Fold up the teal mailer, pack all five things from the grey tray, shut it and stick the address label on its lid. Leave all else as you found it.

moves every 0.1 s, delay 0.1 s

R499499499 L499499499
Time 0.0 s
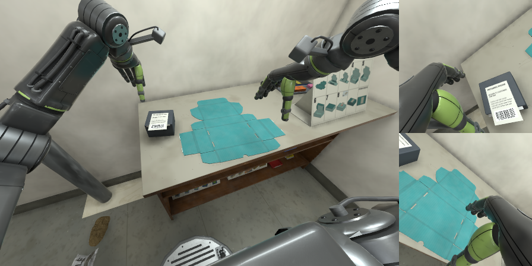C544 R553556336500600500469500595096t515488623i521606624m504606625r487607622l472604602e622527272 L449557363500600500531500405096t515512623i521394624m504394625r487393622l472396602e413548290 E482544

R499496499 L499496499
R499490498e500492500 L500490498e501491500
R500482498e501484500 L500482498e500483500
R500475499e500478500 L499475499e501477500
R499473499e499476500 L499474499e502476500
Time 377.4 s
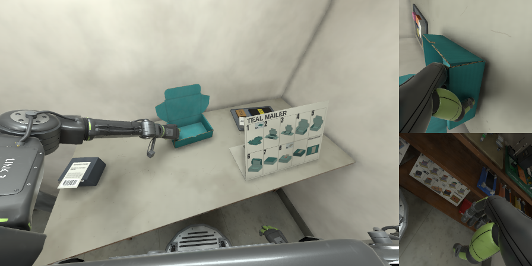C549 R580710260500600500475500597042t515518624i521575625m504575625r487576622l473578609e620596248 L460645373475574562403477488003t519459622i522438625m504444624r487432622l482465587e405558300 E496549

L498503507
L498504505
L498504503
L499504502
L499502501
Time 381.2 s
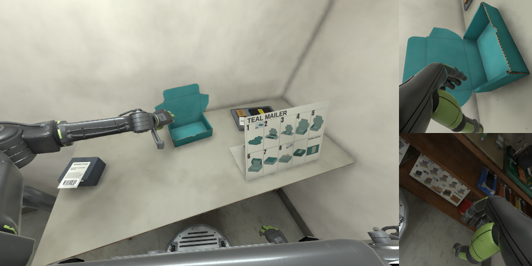C549 R580710260500600500475500597042t515518624i521575625m504575625r487576622l473578609e620595248 L454621369463582544426503433088t515505625i521401626m504402626r487405622l472404607e393559291 E496549

L492488490500484493500m500499500l500496498
L492488490500484493500
L492488490501484493500l500499500
L492488490501485493500l500499500
L492488491500485493500
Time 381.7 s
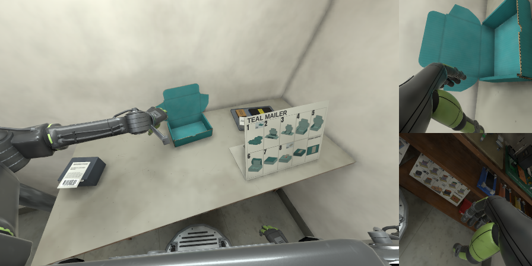C549 R580710260500600500475500597042t515518624i521575625m504575625r487576622l473578609e620595248 L450615363464587534451513414092t515507625i521400626m504400625r487399621l472400605e390561289 E496549

L491489493500484493500e500497500
L491491494501484494500
L491491495501484494500
L490493494500484493500
L490493493500484493500
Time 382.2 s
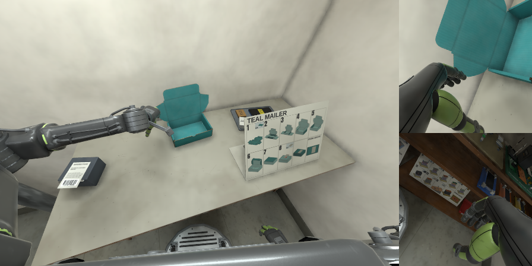C549 R580710260500600500475500597042t515518624i521575625m504575625r487576622l473578609e620596248 L446610360467591524480518404092t515507625i521400626m504400625r487399621l472400605e389561288 E496549

L490492493501485493500
L490492493501485493500
L489492493500484493500
L489492493500484493500
L489492493501484493500e500497500
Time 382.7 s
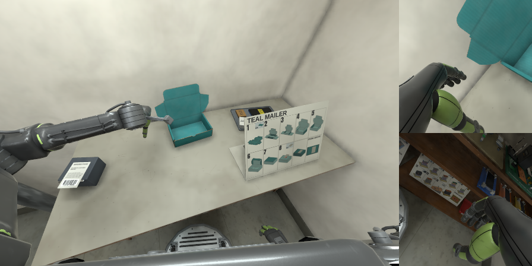C549 R580710260500600500475500597042t515518624i521575625m504575625r487576622l473578609e620596248 L440607356474595516512519403092t515507625i521400626m504400625r487399621l472400605e389562287 E496549

L490493493501484493500
L490493493500485493500
L489493493500485493500
L489491494501484494500
L490491494501484494500
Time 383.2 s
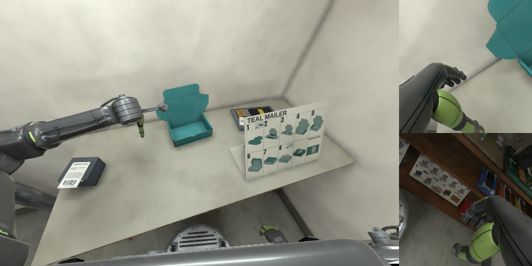C549 R580710260500600500475500597042t515518624i521575625m504575625r487576622l473578609e620596248 L435603353483598510542517411092t515507625i521400626m504400625r487399621l472400605e388561286 E496549

L490492494500484493500
L490493494500485493500
L492494495500488495500
L494496496500492496500
L497498497500496498500
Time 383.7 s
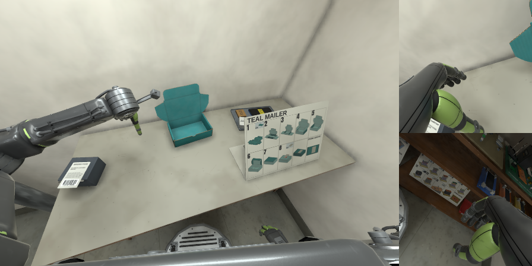C549 R580710260500600500475500597042t515518624i521575625m504575625r487576622l473578609e620596248 L431600350492599508565511425092t515507625i521400626m504400625r487399621l472400605e387562286 E496549

hold
hold
hold
B501498498
B505492492
B510484483
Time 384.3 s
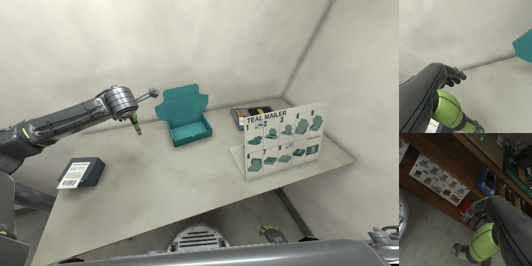C549 R581710260500600500475500597042t515518624i521575625m504575625r487576622l473578609e621596248 L431600350493599507567510427092t515507625i521400626m504400625r487399621l472400605e387562286 E496549

B516475474
B520467466
B524460459
B527454453
B530449448
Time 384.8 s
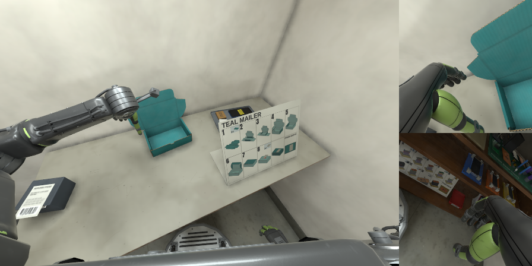C549 R581710260500600500475500597042t515518624i521575625m504575625r487576622l473578609e618596248 L431600350493599508567510426092t515507625i521400626m504400625r487399621l472400605e385562282 E496549

B532445444
B534442441
B534440440
B534441440
B533443442
